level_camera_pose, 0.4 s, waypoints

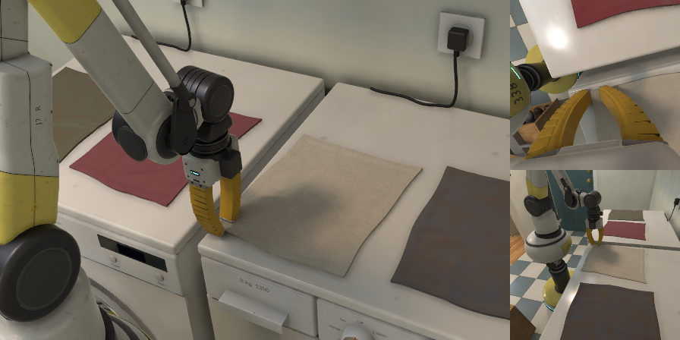R -125 823 903, 0 100 0, 55 0 84, 19. Camera 830, -5 62 78, 100 8 0
R469706476500600500555500584019

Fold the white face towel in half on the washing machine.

R470706478500600500555501584000
